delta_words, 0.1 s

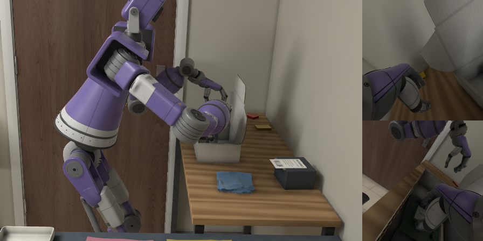R 160 718 1739, 0 100 2, -5 -2 100, 31, tips 16 22 124, 21 68 125, 4 68 125, -12 68 121. L 195 620 1989, 20 98 2, -97 21 -12, 42, tips 15 -19 125, 21 -75 126, 4 -75 125, -13 -76 121. Base. Camera 748, 2 33 94, 100 -6 0

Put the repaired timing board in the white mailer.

R left 1 tipaway 0 close 13t500499500i500501500m500501500r500501500 L right 0 close 1t500500500 B500500500
